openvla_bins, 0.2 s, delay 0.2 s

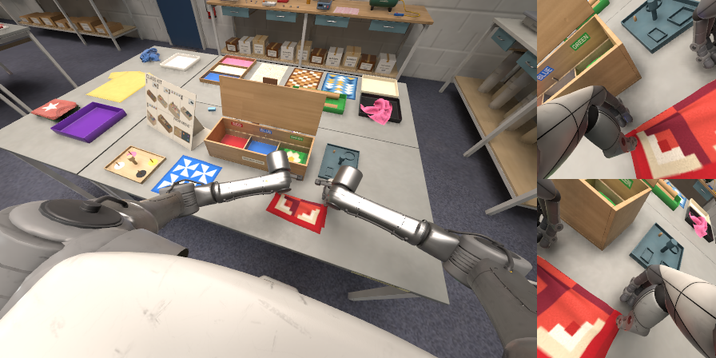R 254 95 797, -9 78 61, 28 -57 77, 26, tips 15 30 134, 25 72 136, 7 72 135, -12 72 132. L 61 47 833, -9 79 61, -29 57 -77, 27, tips 15 -29 134, 25 -72 135, 7 -72 135, -11 -72 131. Base. Head 20 54. Camera 743, 0 -58 -82

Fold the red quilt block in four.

128 123 121 137 130 127 64 128 128 128 128 128 128 128 128 128 128 128 128 128 123 120 137 130 126 66 128 128 128 128 128 128 128 128 128 128 128 128 128 128 128 128 128
